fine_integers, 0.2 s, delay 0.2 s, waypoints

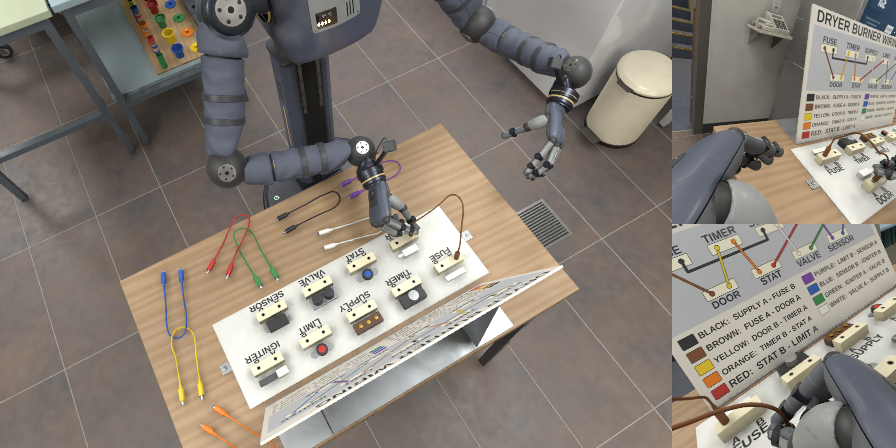R 548 -53 64, 70 49 -51, 61 -79 8, 0, tips 15 40 124, 17 51 125, 6 44 68, -10 41 60, -22 41 55. L 539 236 140, -15 -79 -59, -96 25 -9, 96, tips 15 12 123, 21 -106 124, 4 -106 125, -13 -107 122, -28 -104 102. Camera 941 -442 1131, -42 20 -89, 51 86 -4
54840,-5272,6360,-23757,-8676,-13901,0,1546,4010,12373,1675,5051,12513,646,4377,6792,-1008,4109,6032,-2174,4053,5485,53881,23578,13967,13803,-18741,8014,9600,1504,1197,12309,2109,-10565,12424,402,-10619,12530,-1254,-10691,12154,-2814,-10437,10222

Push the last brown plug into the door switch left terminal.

54840,-5272,5760,-23810,-8647,-13766,20,1549,4446,12268,1793,4550,12363,646,4378,6534,-1004,4251,5789,-2160,4155,5279,53878,23597,13976,13806,-18741,8013,9600,1502,1196,12309,2111,-10564,12424,402,-10618,12530,-1256,-10691,12154,-2815,-10436,10223
